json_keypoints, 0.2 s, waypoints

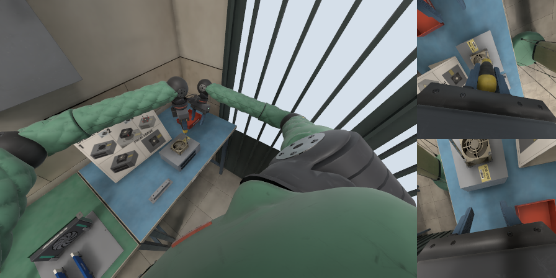R 684 -402 163, -12 41 -91, 96 28 0, 60. L 605 -274 263, 0 0 -100, -94 33 0, 29. Base. Head -38 50. Camera 126 -56 772, 50 -39 -77, -62 -79 0
{"right": {"points": [697.8, -450.8, 271.8, 645.5, -413.2, 163.0, 722.0, -390.7, 163.3]}, "left": {"points": [605.4, -273.0, 382.8, 582.0, -265.4, 262.8, 628.1, -281.7, 262.7]}, "base": [0.0, 0.0, 0.000], "head": [-0.664, 0.872]}

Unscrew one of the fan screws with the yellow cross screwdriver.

{"right": {"points": [697.7, -450.7, 271.9, 645.4, -413.0, 163.1, 721.9, -390.5, 163.3]}, "left": {"points": [603.9, -270.3, 383.1, 596.8, -264.2, 263.1, 610.8, -278.4, 263.2]}}
